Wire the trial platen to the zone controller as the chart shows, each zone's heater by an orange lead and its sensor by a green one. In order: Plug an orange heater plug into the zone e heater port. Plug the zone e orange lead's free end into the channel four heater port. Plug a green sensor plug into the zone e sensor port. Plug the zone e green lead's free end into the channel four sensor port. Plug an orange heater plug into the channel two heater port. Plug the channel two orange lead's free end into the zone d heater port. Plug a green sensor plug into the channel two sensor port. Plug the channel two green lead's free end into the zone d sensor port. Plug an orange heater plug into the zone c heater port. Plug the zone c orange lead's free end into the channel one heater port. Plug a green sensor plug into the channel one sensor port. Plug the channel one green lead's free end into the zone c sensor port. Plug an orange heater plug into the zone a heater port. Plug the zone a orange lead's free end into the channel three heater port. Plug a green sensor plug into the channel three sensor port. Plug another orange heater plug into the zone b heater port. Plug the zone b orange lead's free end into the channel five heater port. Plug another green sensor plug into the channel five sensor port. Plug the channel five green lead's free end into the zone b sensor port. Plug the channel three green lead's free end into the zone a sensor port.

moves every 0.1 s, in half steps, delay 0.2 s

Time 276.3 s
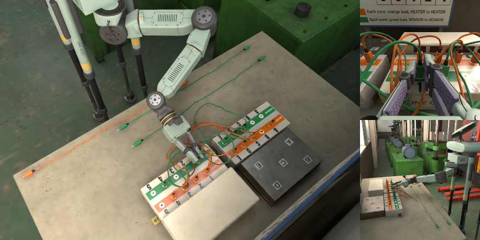C559 R515729353558521422420500440013e524686474

R502520499505500504500
hold
hold
R500514500501500502500
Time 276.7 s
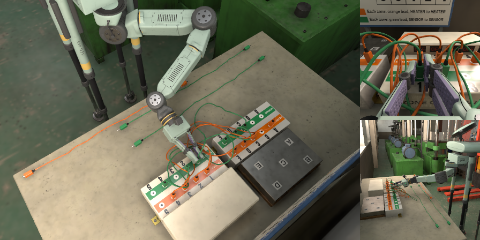C559 R515729353558521422420500440013e524686474

R500508500
R500502500501500502500
R500498500
hold
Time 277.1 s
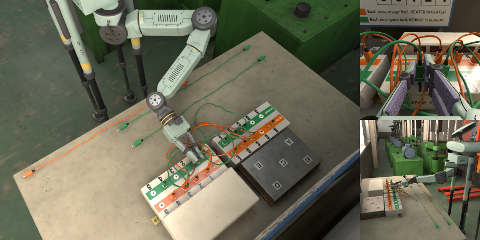C559 R515729353558520422420500440013e524687474

hold
hold
R498496501
hold
R498494501
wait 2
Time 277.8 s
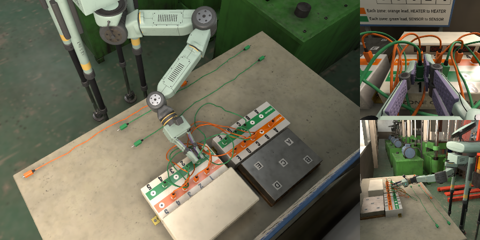C559 R515729353558521422420500440013e524686474

R498496501499500498514
R498498501499500498508
hold
hold
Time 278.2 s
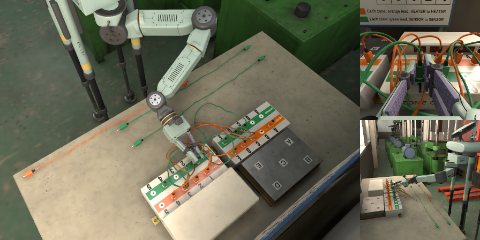C559 R515728353559521422420500440016e524686474

R503504501
hold
hold
hold
